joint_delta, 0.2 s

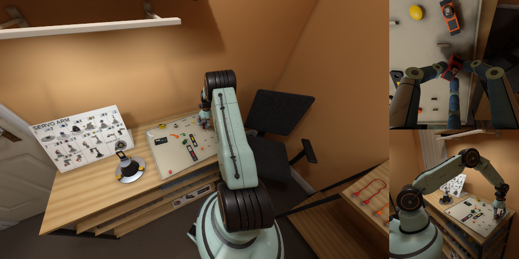R joints 43 54 77 6 44 95, 429 -416 842, 0 -1 -100, -78 -62 0, 29, tips 0 -21 148, 20 12 147, -19 11 148. Torso joints 302. Base. Head -48 48. Camera 23 152 1553, 45 -50 -74, -74 -67 0

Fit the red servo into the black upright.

R500501500500500500484t500506497i494495497m507495496 B500500500
